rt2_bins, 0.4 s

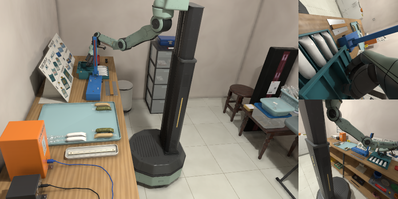R 594 -398 90, 50 5 -86, -8 100 1, 24, tips 19 34 149, 31 77 150, 8 78 149, -13 48 79. Base. Camera 475 1508 836, -21 -84 -50, -98 18 9

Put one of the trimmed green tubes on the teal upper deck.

0 127 129 154 128 128 128 201 128 128 128 128 128 128 128 128 128 128 128 128 128 128 128
